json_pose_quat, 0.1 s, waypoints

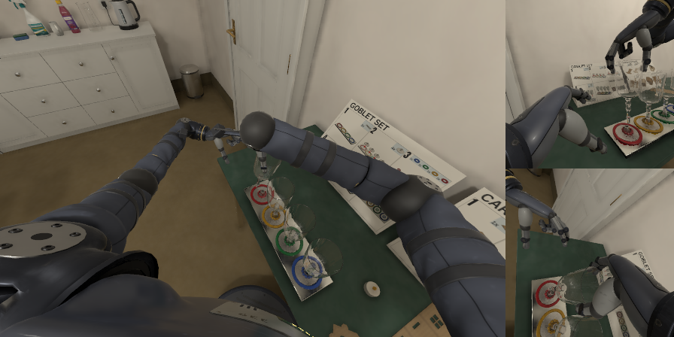R 500 114 234, 1 -12 -99, 100 8 0, 69, tips 15 6 124, 24 89 125, 6 90 125, -10 43 56, -22 42 51. L 569 251 143, -23 -72 -65, -57 65 -51, 92, tips 15 7 124, 24 -100 125, 6 -100 126, -10 -40 66, -21 -39 60. Base. Head 20 51. Camera 121 26 670, 59 21 -78, 34 -94 0
{"right": {"position": [0.500, 0.114, 0.234], "rotation": [0.045, 0.678, 0.733, -0.040], "gripper": 0.069, "thumb": [0.015, 0.006, 0.124], "index": [0.024, 0.089, 0.125], "middle": [0.006, 0.090, 0.125], "ring": [-0.010, 0.043, 0.056], "little": [-0.022, 0.042, 0.051]}, "left": {"position": [0.569, 0.251, 0.143], "rotation": [0.226, 0.234, -0.879, 0.349], "gripper": 0.092, "thumb": [0.015, 0.007, 0.124], "index": [0.024, -0.100, 0.125], "middle": [0.006, -0.100, 0.126], "ring": [-0.010, -0.040, 0.066], "little": [-0.021, -0.039, 0.060]}, "base": [0.000, 0.000, 0.000], "head": [0.350, 0.897]}

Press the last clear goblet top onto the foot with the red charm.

{"right": {"position": [0.498, 0.121, 0.222], "rotation": [0.108, 0.669, 0.729, -0.096], "gripper": 0.053, "thumb": [0.017, 0.035, 0.121], "index": [0.022, 0.073, 0.125], "middle": [0.006, 0.075, 0.123], "little": [-0.021, 0.041, 0.052]}, "left": {"position": [0.569, 0.252, 0.143], "rotation": [0.229, 0.235, -0.876, 0.353], "gripper": 0.093, "thumb": [0.015, 0.008, 0.124], "little": [-0.022, -0.039, 0.059]}, "head": [0.347, 0.897]}
